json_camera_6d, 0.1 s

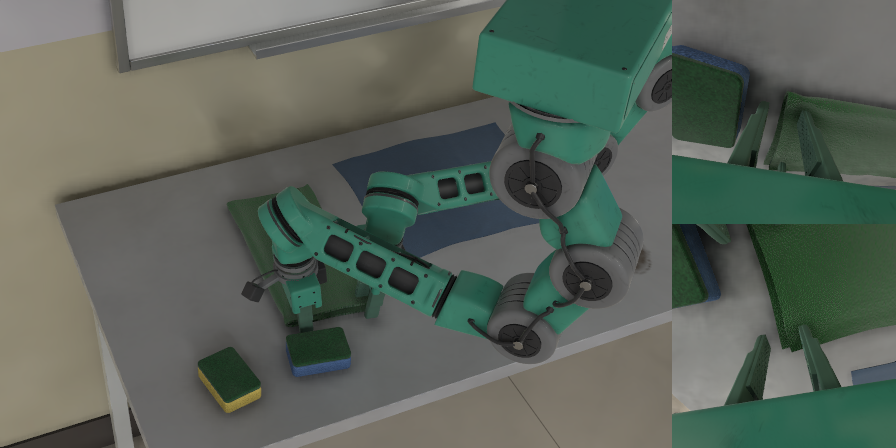R 50 136 1875, -15 72 68, -31 -69 66, 38. L -56 157 1846, 5 68 73, -31 -68 66, 38. Base. Camera 1356, 3 -75 -66
{"right": {"position": [0.050, 0.136, 1.875], "rotation": [-0.940, 0.114, -0.321, -0.308, -0.689, 0.656], "gripper": 0.038}, "left": {"position": [-0.056, 0.157, 1.846], "rotation": [-0.948, 0.265, -0.178, -0.315, -0.685, 0.657], "gripper": 0.038}, "base": [0.000, 0.000, 0.000]}

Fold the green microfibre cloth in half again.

{"right": {"position": [0.050, 0.141, 1.881], "rotation": [-0.940, 0.113, -0.323, -0.308, -0.689, 0.656], "gripper": 0.038}, "left": {"position": [-0.056, 0.163, 1.851], "rotation": [-0.948, 0.264, -0.179, -0.315, -0.686, 0.656], "gripper": 0.038}, "base": [0.000, 0.000, 0.000]}
